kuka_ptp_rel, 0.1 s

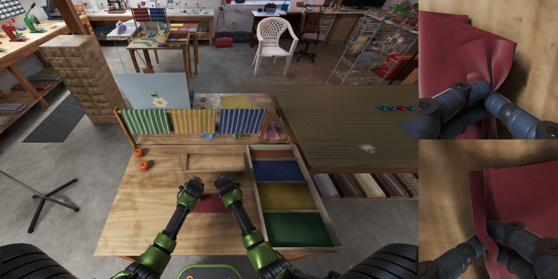R joints -23 1 90 -18 -54 -152, 508 -74 48, 0 0 -100, -100 0 0, 0, tips 0 -6 146, 12 5 147, -12 5 147. L joints -24 -1 92 -18 -55 -150, 494 67 46, 0 0 -100, 100 0 0, 0, tips 0 5 146, 12 -6 147, -12 -8 147. Torso joints 736. Base. Head 0 48. Camera 112 0 941, 67 0 -74, 0 -100 0

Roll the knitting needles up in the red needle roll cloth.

R: PTP_REL {A1 0.00, A2 0.04, A3 -0.36, A4 -0.07, A5 0.30, A6 0.12}
L: PTP_REL {A1 0.00, A2 0.04, A3 -0.35, A4 -0.07, A5 0.29, A6 0.12}
